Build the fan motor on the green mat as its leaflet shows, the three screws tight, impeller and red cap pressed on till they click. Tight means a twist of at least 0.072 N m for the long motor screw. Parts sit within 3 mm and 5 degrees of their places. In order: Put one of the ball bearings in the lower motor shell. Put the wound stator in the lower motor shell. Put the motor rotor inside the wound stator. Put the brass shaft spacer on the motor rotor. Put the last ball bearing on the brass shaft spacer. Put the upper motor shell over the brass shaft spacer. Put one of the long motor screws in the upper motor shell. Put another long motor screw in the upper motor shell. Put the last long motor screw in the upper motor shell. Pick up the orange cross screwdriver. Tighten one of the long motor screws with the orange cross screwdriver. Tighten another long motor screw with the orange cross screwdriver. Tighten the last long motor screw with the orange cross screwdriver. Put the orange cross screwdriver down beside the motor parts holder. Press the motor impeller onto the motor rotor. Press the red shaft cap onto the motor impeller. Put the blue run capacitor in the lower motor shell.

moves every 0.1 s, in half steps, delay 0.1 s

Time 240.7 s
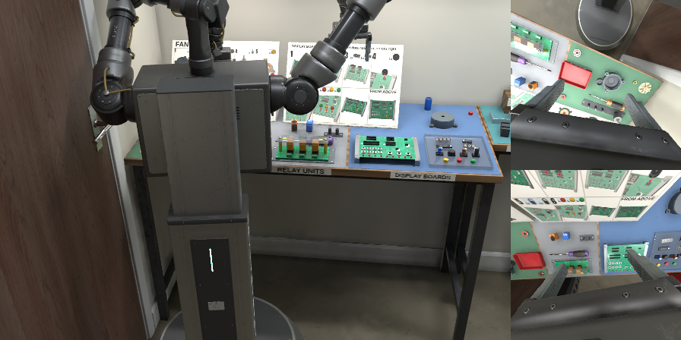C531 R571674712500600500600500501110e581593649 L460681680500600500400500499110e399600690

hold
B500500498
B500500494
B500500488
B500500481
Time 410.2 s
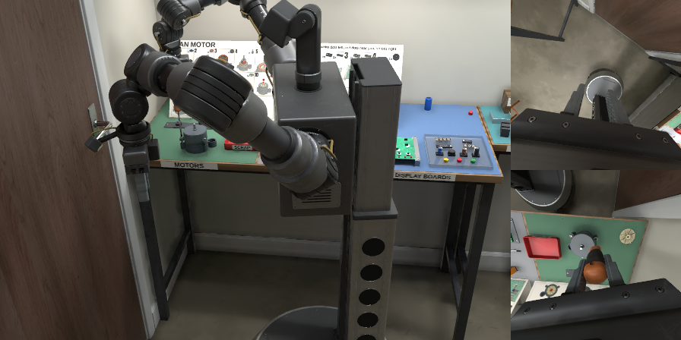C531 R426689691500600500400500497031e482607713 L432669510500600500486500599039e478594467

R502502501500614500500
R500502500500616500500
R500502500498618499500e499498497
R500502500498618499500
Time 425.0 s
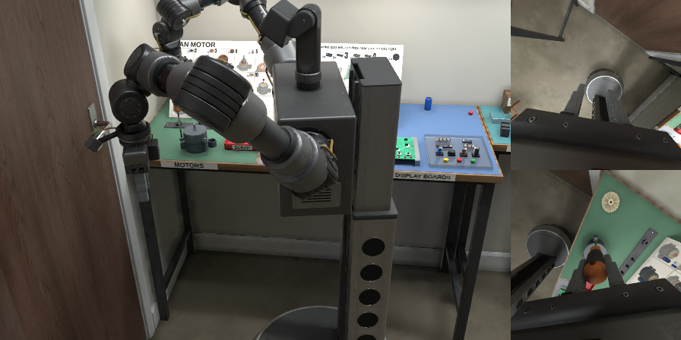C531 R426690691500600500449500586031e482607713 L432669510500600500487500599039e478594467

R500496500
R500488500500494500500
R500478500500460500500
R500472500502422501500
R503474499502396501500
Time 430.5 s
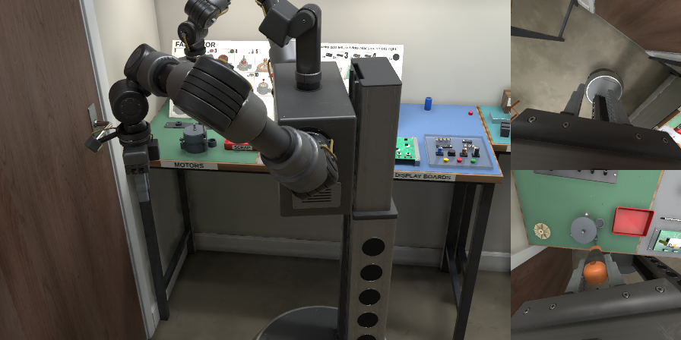C531 R446689686501600500600499506031e499596712 L433669510500600500487500599039e478594467

R497506501499622502500
R497506501500624500500
R497506501500624500500
R500504500499622502500
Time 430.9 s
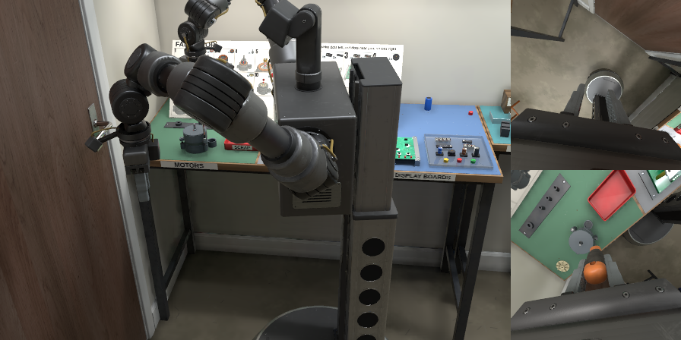C531 R446689686501600500572499430031e499597712 L433669510500600500487500599039e478594467

R500504500501622503500e500512512
R500504500499622502500
R499504502500622500500
R499504502500622500500
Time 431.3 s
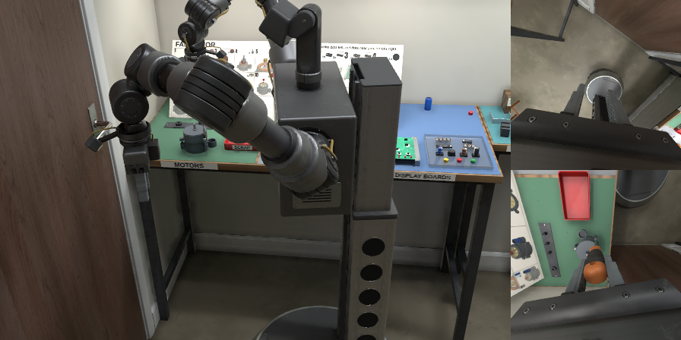C531 R446689686500600500497500400031e499598713 L433669510500600500486500599039e478594467

R500504500500622500500
R500504500500622500500
R500504500500622500500
R500504500500624500500
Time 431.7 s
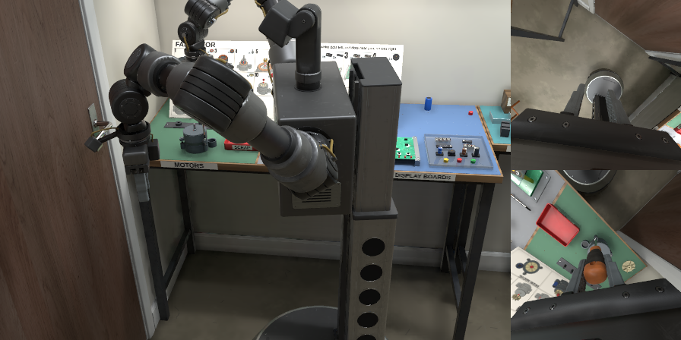C531 R446689686500600500425500434031e499598714 L433669510500600500487500599039e478594467

R500504500500622500500
R500504500499622502500
R500504500499622502500
R499504502499622502500
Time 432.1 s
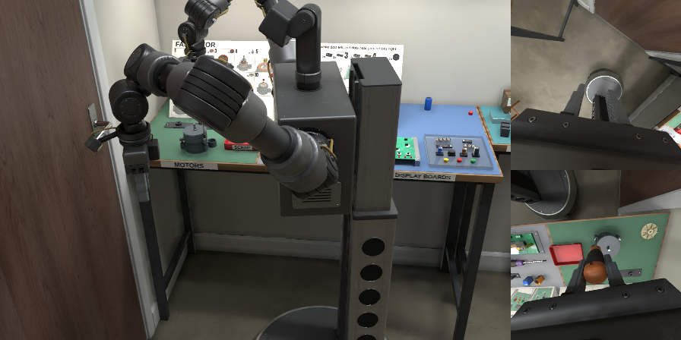C531 R446689686500600500401500512031e499599714 L432669510500600500487500599039e478594467

R499504502500622500500
R499502502500622500500
R500504500500622500500
R500504500499624502500e499510509
